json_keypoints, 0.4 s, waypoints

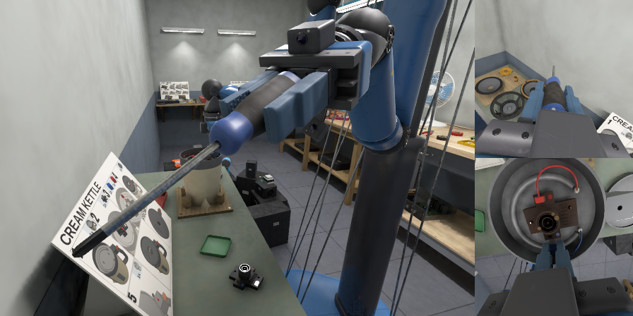R 468 -146 204, 0 0 -100, 15 -99 0, 11. L 444 542 470, 71 64 -31, 67 -74 0, 33. Base. Camera 480 739 507, -10 -93 -35, -99 11 1
{"right": {"points": [468.6, -146.0, 323.9, 466.1, -130.3, 203.9, 470.8, -161.2, 203.8]}, "left": {"points": [358.8, 465.9, 506.5, 461.5, 522.5, 469.8, 425.9, 562.0, 469.5]}, "base": [0.0, 0.0, 0.000]}

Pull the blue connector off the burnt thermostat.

{"right": {"points": [468.6, -146.5, 313.9, 467.0, -136.4, 194.0, 470.0, -156.1, 193.9]}, "left": {"points": [358.7, 465.8, 506.5, 450.5, 534.6, 469.9, 436.9, 549.7, 469.8]}}
